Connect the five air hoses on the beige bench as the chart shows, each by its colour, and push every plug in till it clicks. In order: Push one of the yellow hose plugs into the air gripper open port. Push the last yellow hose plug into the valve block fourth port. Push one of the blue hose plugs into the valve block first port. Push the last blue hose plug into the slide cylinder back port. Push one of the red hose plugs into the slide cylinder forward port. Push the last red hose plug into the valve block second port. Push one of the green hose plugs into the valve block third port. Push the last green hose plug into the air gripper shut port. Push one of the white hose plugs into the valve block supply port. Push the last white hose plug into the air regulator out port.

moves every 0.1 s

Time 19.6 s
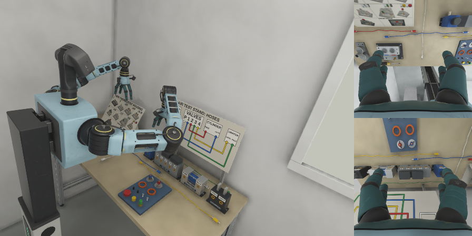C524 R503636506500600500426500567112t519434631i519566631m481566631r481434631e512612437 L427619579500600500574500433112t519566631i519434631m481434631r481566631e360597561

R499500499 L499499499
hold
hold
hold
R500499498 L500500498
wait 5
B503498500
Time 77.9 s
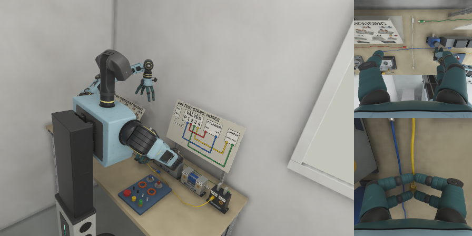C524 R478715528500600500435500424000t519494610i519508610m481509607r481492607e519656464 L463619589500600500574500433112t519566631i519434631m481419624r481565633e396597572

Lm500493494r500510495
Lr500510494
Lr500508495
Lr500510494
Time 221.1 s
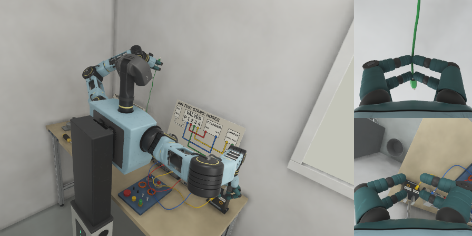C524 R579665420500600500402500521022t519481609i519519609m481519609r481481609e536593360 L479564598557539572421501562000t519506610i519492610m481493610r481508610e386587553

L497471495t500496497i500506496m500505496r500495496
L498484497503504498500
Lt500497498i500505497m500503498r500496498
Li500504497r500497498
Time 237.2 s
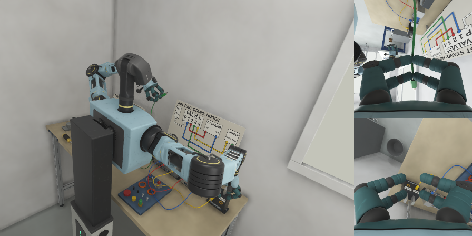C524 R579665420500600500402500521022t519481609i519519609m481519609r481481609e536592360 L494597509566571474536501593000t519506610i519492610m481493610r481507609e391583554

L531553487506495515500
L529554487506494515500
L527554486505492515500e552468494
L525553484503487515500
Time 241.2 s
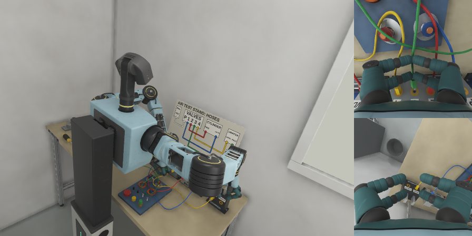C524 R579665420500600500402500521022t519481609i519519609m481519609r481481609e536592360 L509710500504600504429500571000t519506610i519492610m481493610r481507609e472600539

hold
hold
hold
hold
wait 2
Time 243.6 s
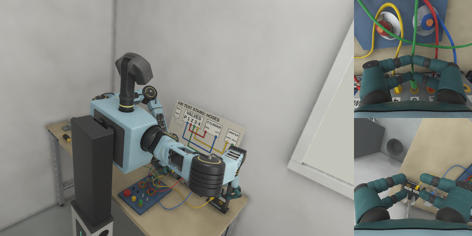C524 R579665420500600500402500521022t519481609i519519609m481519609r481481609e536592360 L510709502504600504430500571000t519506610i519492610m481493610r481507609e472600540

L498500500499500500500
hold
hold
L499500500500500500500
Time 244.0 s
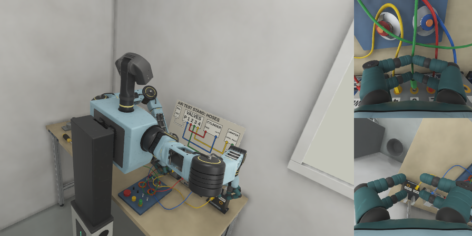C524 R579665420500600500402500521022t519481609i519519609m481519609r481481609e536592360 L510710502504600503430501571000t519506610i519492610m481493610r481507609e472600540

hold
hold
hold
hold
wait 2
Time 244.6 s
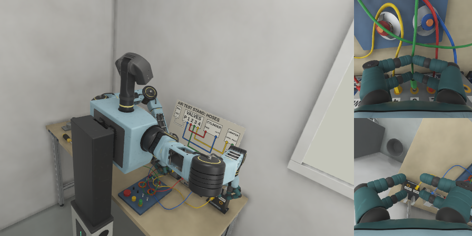C524 R579665420500600500402500521022t519481609i519519609m481519609r481481609e536592360 L510710502504600503430500571000t519506610i519492610m481493610r481507609e472600540

hold
hold
L499499499
hold
L500498500
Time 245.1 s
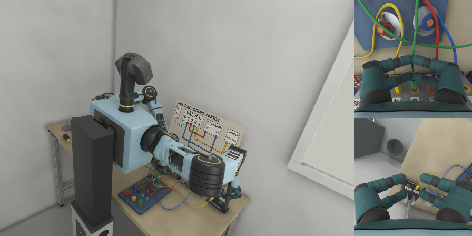C524 R579665420500600500402500521022t519481609i519519609m481519609r481481609e536592360 L510710502504600503430500571000t519506610i519492610m481493610r481507609e472600540

L500499502
L501499503
L501499503
L501499503
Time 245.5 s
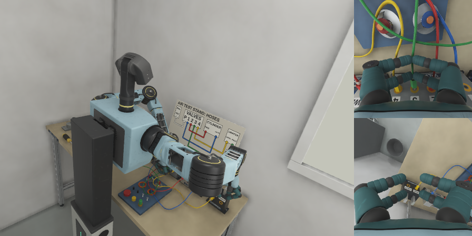C524 R579665420500600500402500521022t519481609i519519609m481519609r481481609e536592360 L511709503504600503430500571000t519506610i519492610m481493610r481507609e472600540

L501499503
L501500503
L501500503t500497498i500505497m500504497r500497498
hold
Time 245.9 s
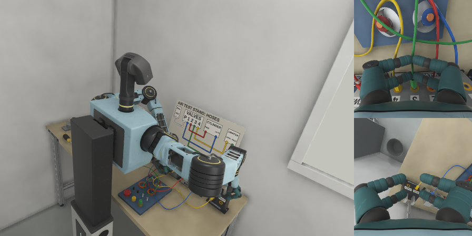C524 R579665420500600500402500521022t519481609i519519609m481519609r481481609e536592360 L511709503504600503430500571000t519506610i519492610m481493610r481507609e471601541

Lt500496498i500506497r500496497
Lt500496497i500506496m500505496
Lr500495497
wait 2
L501499502t500495496i500508494m500507495r500493495
L501500503t500494495i500510493m500508494r500492494
L502500504
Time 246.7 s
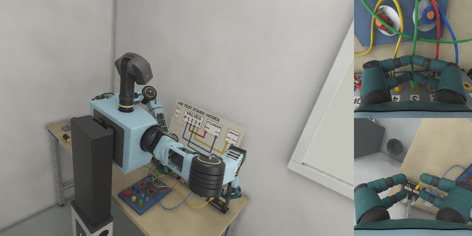C524 R579665420500600500402500521022t519481609i519519609m481519609r481481609e536592360 L512709504504600503430500571000t519505609i519492610m481493609r481507609e471601541

L502500504m500508494
hold
L502499503
L502500504
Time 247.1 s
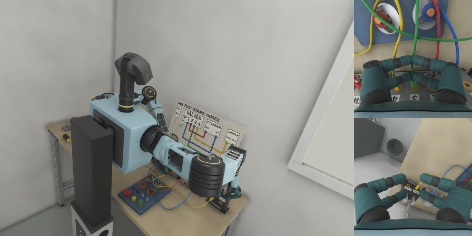C524 R579665420500600500402500521022t519481609i519519609m481519609r481481609e536592360 L512709504504600503430500571000t519505609i519493610m481494609r481506609e471601541

L503500505
L503500505
L503500506
L504500506
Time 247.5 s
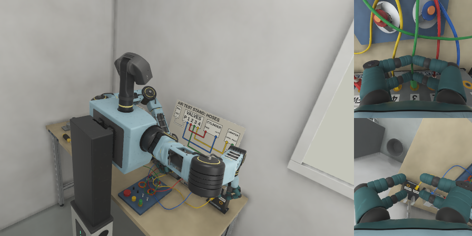C524 R579665420500600500402500521022t519481609i519519609m481519609r481481609e536592360 L513709504504600503430500571000t519505609i519493610m481494609r481506609e471601541

L504500507e497506504
L504500507e495509507
L504500507
L504500506
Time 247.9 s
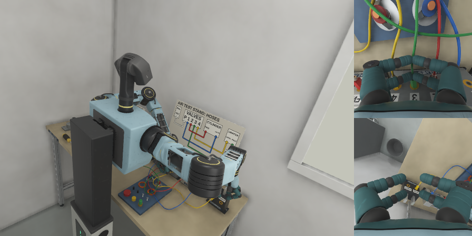C524 R579665420500600500402500521022t519481609i519519609m481519609r481481609e536592360 L513710505504600503430500571000t519505609i519493610m481494609r481506609e470603542

L504500506
L504500506
hold
hold
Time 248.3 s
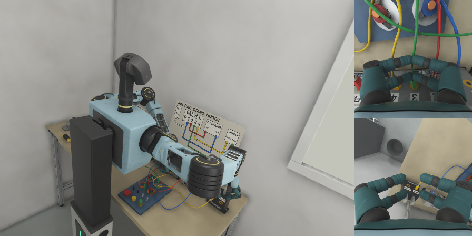C524 R579665419500600500402500521022t519481609i519519609m481519609r481481609e536592360 L513710505504600503430501571000t519505609i519493610m481494609r481506609e470604543

L503500505
L502500504
L501500502
L500500501
L499500500
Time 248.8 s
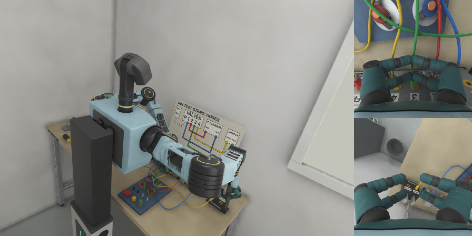C524 R579665420500600500402500521022t519481609i519519609m481519609r481481609e536592360 L513710505504600504430501571000t519505609i519493610m481494609r481506609e470604543

L498500499
L497500498
L496500497
hold
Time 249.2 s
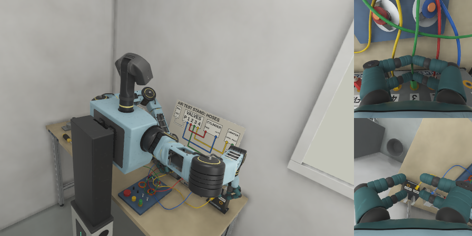C524 R579665420500600500402500521022t519481609i519519609m481519609r481481609e536592360 L513710505504600503430501571000t519505609i519493610m481494609r481506609e470603543

Lt500495496i500508494m500506495r500494495
Lt500495497i500507496m500505497r500495497
Li500508495m500506496r500494496
Lt500494496i500509494m500507495r500493495
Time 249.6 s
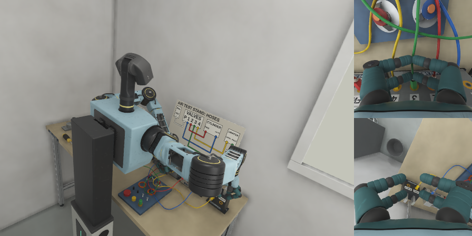C524 R579665420500600500402500521022t519481609i519519609m481519609r481481609e536592360 L513710505504600503430501571000t519505610i519492610m481494609r481506609e470603543

Lt500494495i500510493m500508494
hold
hold
hold
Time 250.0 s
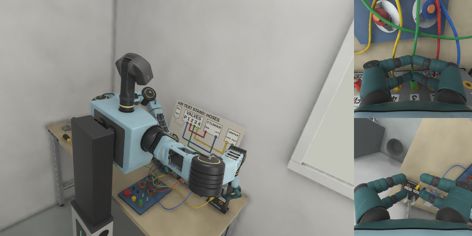C524 R579665420500600500402500521022t519481609i519519609m481519609r481481609e536592360 L513710505504600503430501571000t519505610i519493610m481494609r481506609e470603543

Li500509493
Lt500499497i500504495m500503496r500497496
Lt500507499i500495498m500494499r500506499
Lt500512499i500489499m500488500r500512500
Lt500513501i500488501m500487501r500512501
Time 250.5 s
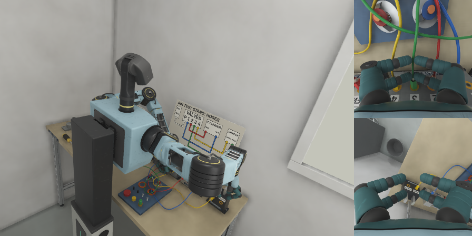C524 R579665420500600500402500521022t519481609i519519609m481519609r481481609e536592360 L513710504504600503430501571007t519512608i519489608m481489608r481511608e470603543

Lt500508501i500492501r500509501
Lm500496500r500504500
Li500499500m500499500r500501500
hold
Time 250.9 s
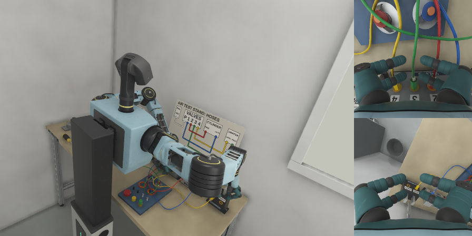C524 R579665420500600500402500521022t519481609i519519609m481519609r481481609e536592360 L512710504504600503430500571022t519519609i519481609m481481609r481519609e470603543

hold
hold
L498483500
L498468500500498500500
L497456502499494501500
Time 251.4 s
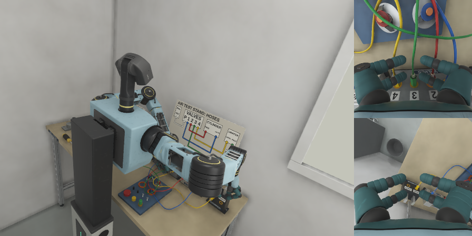C524 R579665420500600500402500521022t519481609i519519609m481519609r481481609e536592360 L512706504504600503429501571023t519519609i519481609m481481609r481519609e469601543

L494454503498489502500
L490455508497485502500
L488458511497484503500
L490469510497488502500
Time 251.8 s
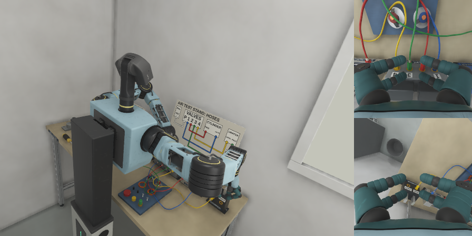C524 R579665420500600500402500521022t519481609i519519609m481519609r481481609e536592360 L511692506502600502421501561023t519519609i519481609m481481609r481519609e463593547

L493482506
hold
hold
L498499500500499500500
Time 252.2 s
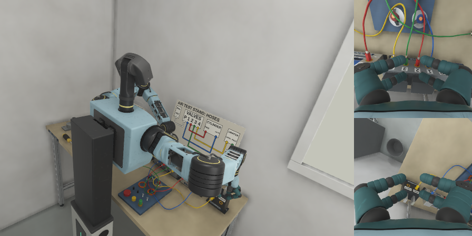C524 R579665420500600500402500521022t519481609i519519609m481519609r481481609e536592360 L509688508501600500417501556023t519519609i519481609m481481609r481519609e460592549

hold
hold
hold
B499501500
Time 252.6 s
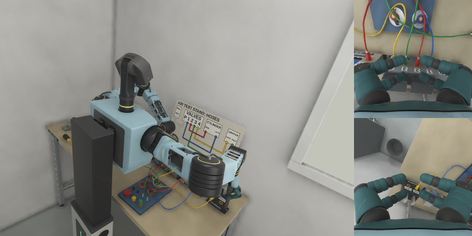C524 R579665420500600500402500521022t519481609i519519609m481519609r481481609e536592360 L509688508501600500417501556023t519519609i519481609m481481609r481519609e459591549

B493506500
B481516500
B470525500
B466529500
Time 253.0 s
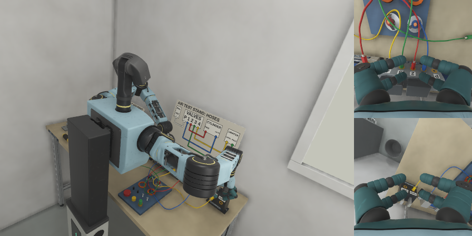C524 R572666419499600500402499521022t519481609i519519609m481519609r481481609e526592358 L502688507500600500417500556023t519519609i519481609m481481609r481519609e450591548

B470525500
B481516500
L507502501
hold
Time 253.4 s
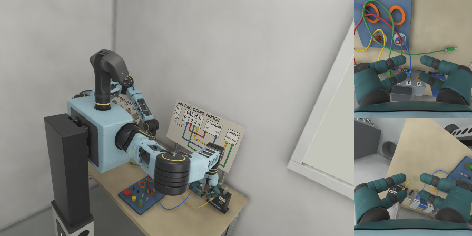C524 R557664417501600500402501521022t519481609i519519609m481519609r481481609e516592357 L487687505502600500417502556023t519519609i519481609m481481609r481519609e440592547

hold
hold
hold
hold
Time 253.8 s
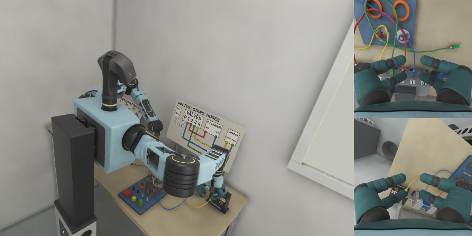C524 R561666417500600500402500521022t519481609i519519609m481519609r481481609e516592357 L490688505501600500417501556023t519519609i519481609m481481609r481519609e440591547

hold
hold
hold
hold
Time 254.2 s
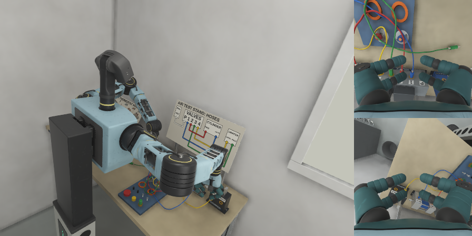C524 R560666417500600500402500521022t519481609i519519609m481519609r481481609e517592357 L490688505501600500417501556023t519519609i519481609m481481609r481519609e440592547

R497498500 L496499500
R495499504500499499500 L492499504500496500500
R495500510500497500500 L489499509500492500500
R495504519500495500500 L485500516500485500500
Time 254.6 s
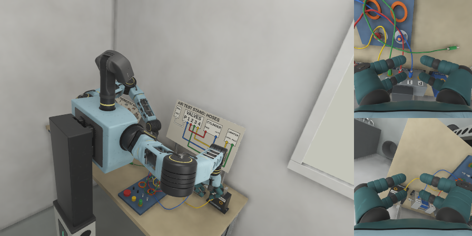C524 R559665418500600500402500520022t519481609i519519609m481519609r481481609e517592357 L488688506501600500415501553023t519519609i519481609m481481609r481519609e439591547

R496506527500493500500 L480501522500481500500
R494508536500491500500 L476502526500477500500
R491509542500490500500 L474502527500475500500e474493512
R489509547500488500500 L473502526500475500500
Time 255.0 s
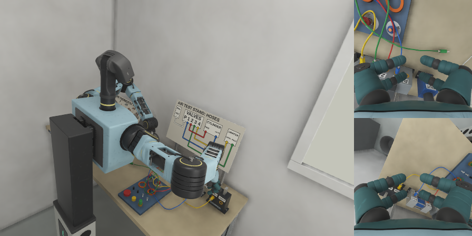C524 R559668428500600499401500512022t519481609i519519609m481519609r481481609e525597361 L483688513501600500406501533023t519519609i519481609m481481609r481519609e432590552

R487510548501488500500 L473502525500475500500e472499513
R486511549501487500500 L474502524500475501500e468507516
R483510549501487500500 L474502523500474501500e465514518
R480510548501486500500 L474503522500474501500e463518517
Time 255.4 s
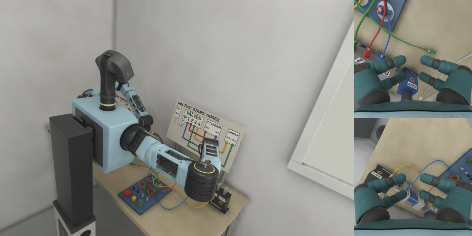C524 R556671443500600500400500499022t519481609i519519609m481519609r481481609e537606370 L475689521501600500400501507023t519519609i519481609m481481609r481519609e423590556

R477510547501486500500 L474503522500474500500e462520516
R474511544500486500500 L475504521500475500500e463521513
R470510541500485500500 L476504521500475501500e463521511
R466510538500485500500 L476505520500475501500e464521508
